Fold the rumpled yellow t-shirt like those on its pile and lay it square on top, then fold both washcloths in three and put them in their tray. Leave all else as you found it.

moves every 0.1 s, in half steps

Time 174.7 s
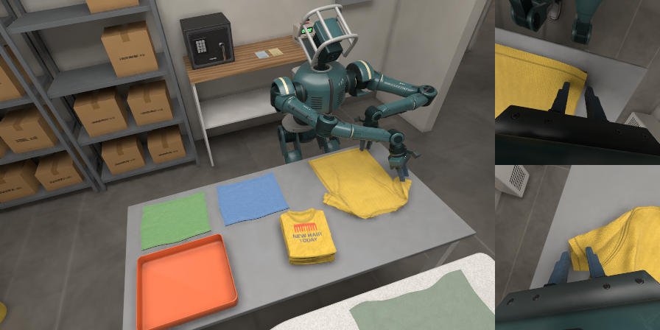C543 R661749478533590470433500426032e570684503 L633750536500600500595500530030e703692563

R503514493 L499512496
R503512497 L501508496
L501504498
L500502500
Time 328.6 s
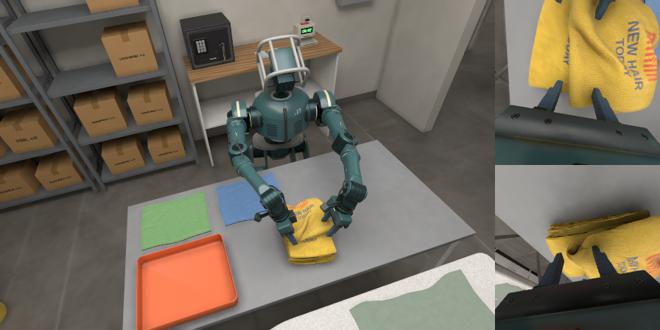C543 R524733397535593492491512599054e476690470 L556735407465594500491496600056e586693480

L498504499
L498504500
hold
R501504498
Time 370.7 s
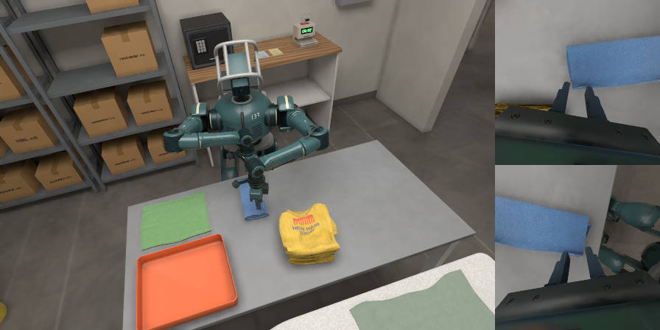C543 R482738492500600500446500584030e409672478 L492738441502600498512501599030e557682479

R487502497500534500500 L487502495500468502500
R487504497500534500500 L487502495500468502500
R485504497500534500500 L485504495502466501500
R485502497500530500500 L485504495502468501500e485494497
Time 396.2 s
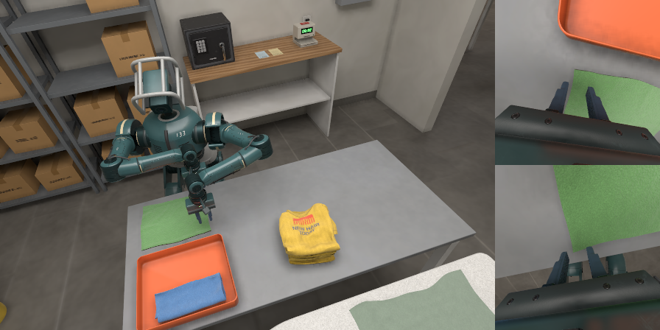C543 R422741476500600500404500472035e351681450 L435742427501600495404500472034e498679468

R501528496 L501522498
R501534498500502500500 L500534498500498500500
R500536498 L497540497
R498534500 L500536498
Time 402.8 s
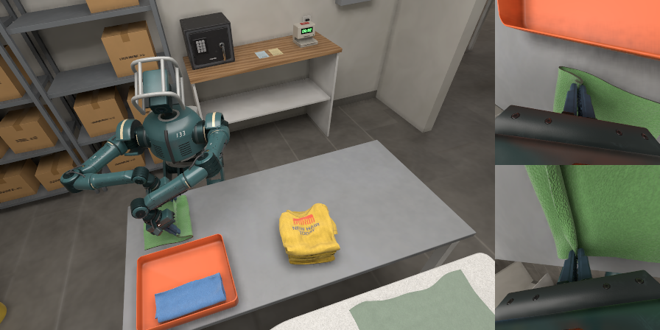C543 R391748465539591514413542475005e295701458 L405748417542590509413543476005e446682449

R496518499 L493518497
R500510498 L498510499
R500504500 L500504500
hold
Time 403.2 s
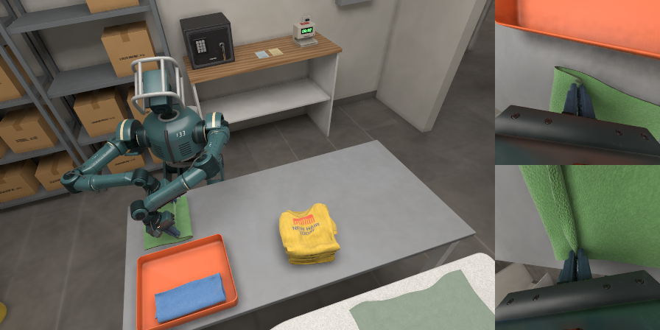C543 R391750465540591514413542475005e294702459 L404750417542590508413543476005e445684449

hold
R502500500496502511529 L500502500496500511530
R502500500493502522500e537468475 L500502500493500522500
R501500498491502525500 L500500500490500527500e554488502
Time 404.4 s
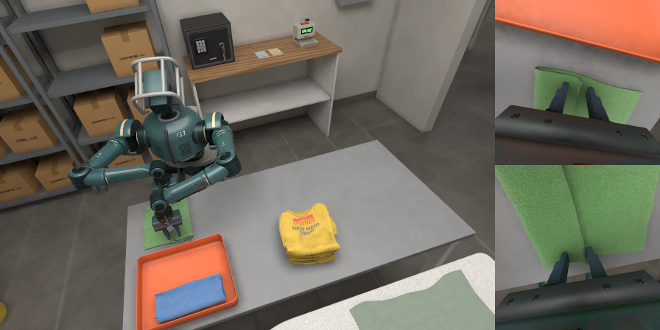C543 R387750463500600500404500474034e314689450 L400751415502600494404500472035e466684451

R471496488 L471494490
R469490491 L471488490
R470484493 L471482490
R472474492 L469472491
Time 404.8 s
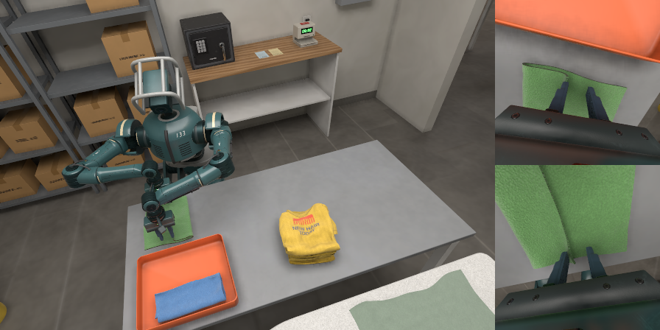C543 R380748461500600500404500474034e306688453 L393748413502600495404501472035e459684450

R471466490 L469468491
R467472489 L467474491
R466482487 L465484492
R467490489 L465492490
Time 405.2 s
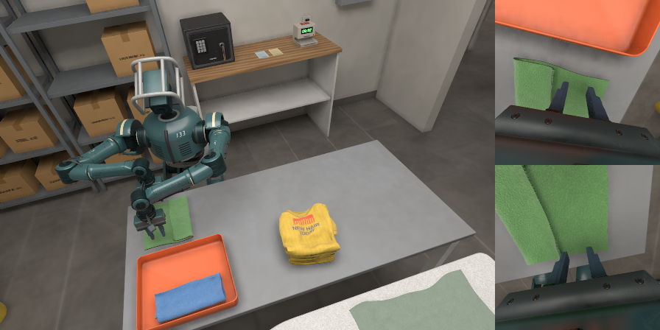C543 R373742459500600500404500474034e299686457 L386743411502600495404501472035e452682450

R465494490 L465496490500498500500
R461496491 L463498490
R459498493 L461500491
R457498493 L458500489
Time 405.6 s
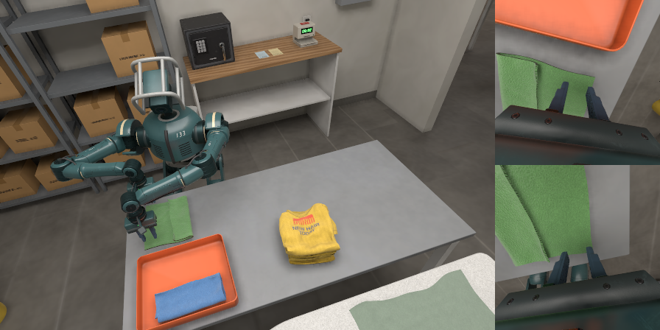C543 R365741457500600500404500474034e290686462 L379742409502600495404501472035e442683450

R460498495 L463498490499498502500
R475498498 L476498493
hold
R500500500500502502500 L500500500500500500500
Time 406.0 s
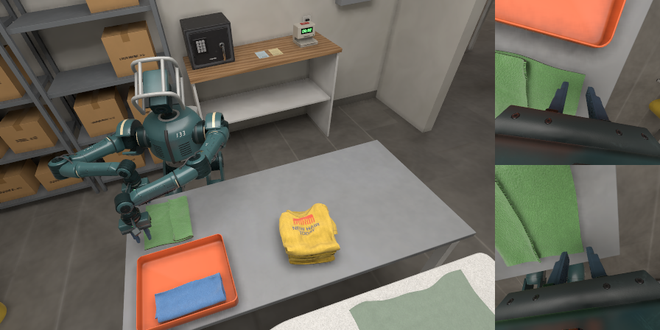C543 R360741456500600500404500474034e285687466 L373742408502600495404500471035e436684450

hold
R500500500500500500500
R502502500e500494500 L500502500
R502514500 L502510500
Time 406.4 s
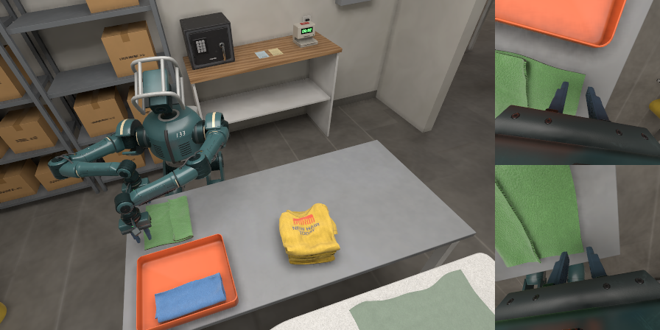C543 R360742456500600500403500474034e285687466 L373743408502600495404500471035e436684450

R502526500 L500522502
R502536501 L499532504
R503542503 L497536507
R500538502 L499534504500498500500
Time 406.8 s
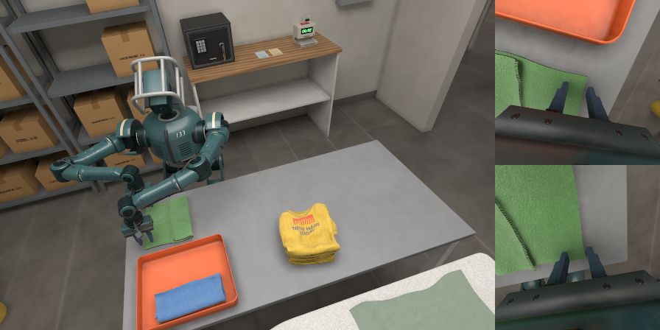C543 R360750457500600500403500474034e286690465 L373749409502600495404500471035e436687450

R500530500500500498500 L499528504
R500516500 L499516502
hold
L500500500
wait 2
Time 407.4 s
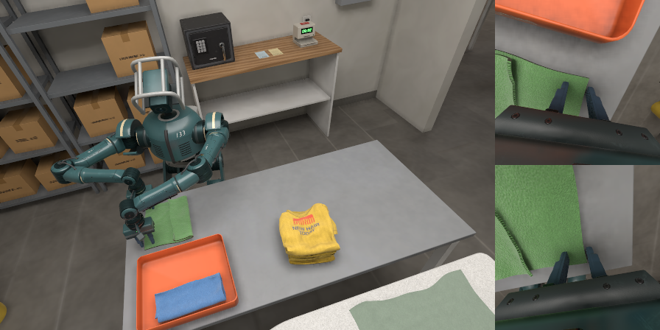C543 R360753457501600500403501474034e285693465 L373752409502600495405500470035e436689450

R500502500 L500502500
R500504500 L500504500
R500506500 L500506500
L500506500
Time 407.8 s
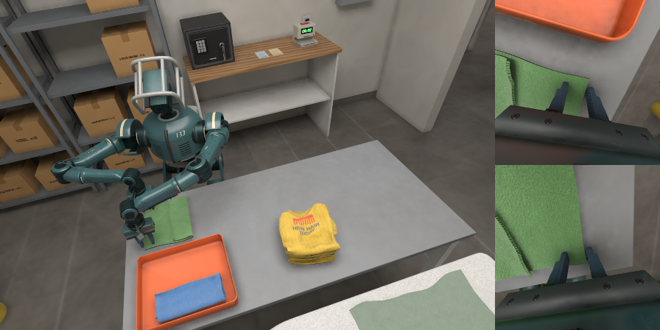C543 R360753457501600500403501474034e285693465 L373753409502600495405500470035e436689450

R500504500 L500506500
R500506500 L500506500
hold
hold
L500506500
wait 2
R500504500500500502490 L500506500500500500490
R500504500500500502490 L500506500500500500490
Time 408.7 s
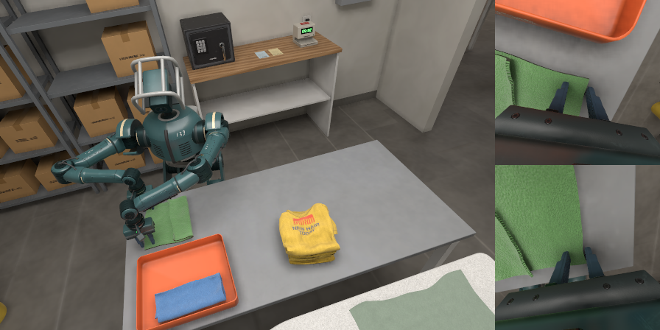C543 R361753457501600500403501474024e286693465 L373753409502600494405500470030e436689450

R498504500500500500490 L500506500502500500490
R498506500500500500490 L500506500500500500490
R498506500500500502491 L498506500500500500490
R498504500500500502493 L500506498500500502492
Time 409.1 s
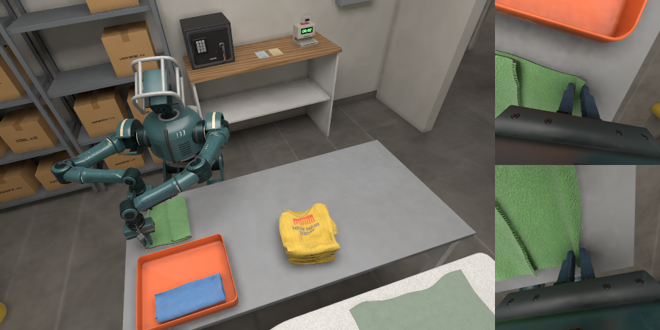C543 R361753457501600500403501474009e286693465 L373753409502600495405501470011e436689450

R498504499500500502495 L498506499500500502493
L498506500500500500495
R498506500 L500506500500500500495
R498506500500500500500
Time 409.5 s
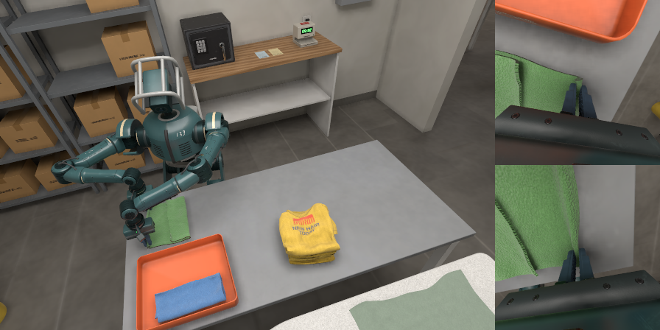C543 R361753457501600500403501474008e286693465 L373753409502600495405500470008e436689450

hold
R498504500
hold
hold
R498506500
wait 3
L500508498
hold
hold
R502496501 L502498500
R504488501502498501500 L504490501500502500500
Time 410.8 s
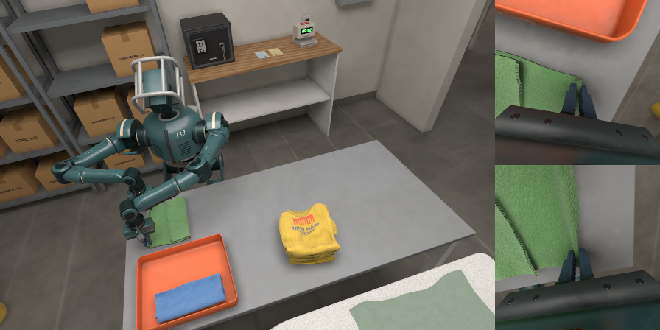C543 R361753457501600500403501474008e286693465 L373753409502600495405500470008e436689450

R509478502 L509478502
R511472502 L511470504500502500500
R513470503500498502500 L513468505500502500500
R517470504 L515468505500504500500
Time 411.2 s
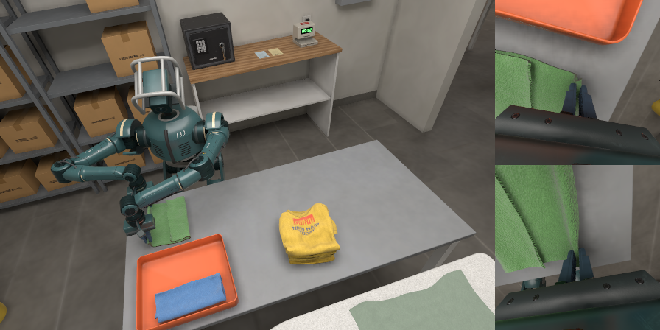C543 R363747457500600501404500473008e288690463 L375747410502600495404500471008e440685449

R522470505499498504500 L522464505499502504500
R524470507498500509500 L528464506498500509500
R532468507496500511500 L534466506498500511500
R538470505494500512500 L538472512497500513500
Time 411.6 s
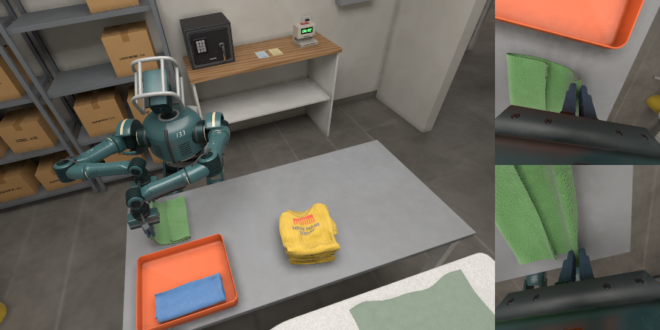C543 R369740459494600499404494472008e297685458 L381739411496600493404494472008e450681450

R541480509495500515500 L542478513495500515500
R543486510494500518500 L546484512496500517500
R545490510494500518500 L550490511496500517500
R546492512494500518500e589472484 L550496511494500518500
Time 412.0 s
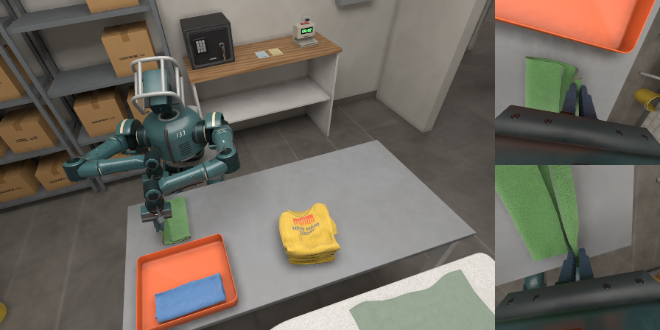C543 R378737461482598494406481473008e314679452 L391736414484598489406481473008e468680452

R546502514494500518500e592476489 L548506511494500518500
R545512516494500518500e589474496 L546516512496500517500
R540520511495500515500e583472503 L542522511496500517500
R535526508495500513500e575488503 L538526514495500515500
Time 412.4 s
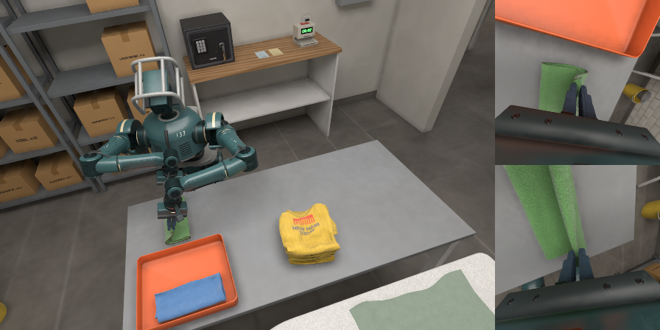C543 R388739464468594490409467474008e334673451 L401738417470594485409467474007e485685458

R530526507496498511500e562502502 L533528511496500511500
R525526509498498509500 L527530508498500509500
R518524508497500507500 L519528504497500507500
R513522505497500507500 L515526503497500507500
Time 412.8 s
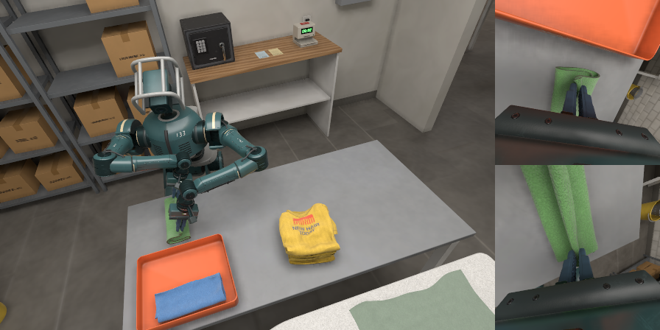C543 R394744466461591487413459474007e346674451 L408745419463591482412460475007e494690463

R509522502 L513522501
R506520501 L508518500
R502512501 L504510499
L502504500
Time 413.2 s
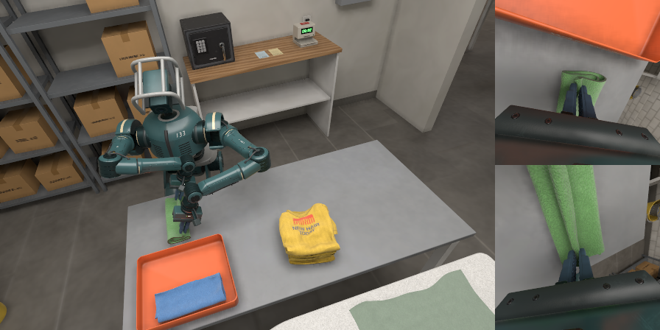C543 R395748466459590487413457475007e349676451 L409748419462591482413458475007e497692464

R500502500
hold
R500500500501500498527 L500500500501500498528
R500500500504502489500 L500500500504500489500
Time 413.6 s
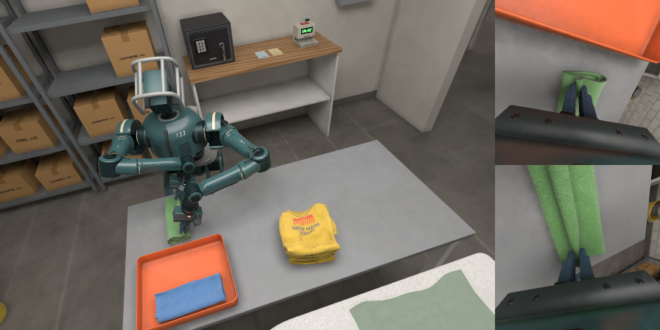C543 R395748466460591487413458474014e349676451 L410748419462591482412459475013e496692464

R501500498507502478500 L500500498506500480500
R501502498508500473500 L500502500509500475500
R502502500508500473500 L500502502508500473500
R505502503508500473500 L502502501508500473500
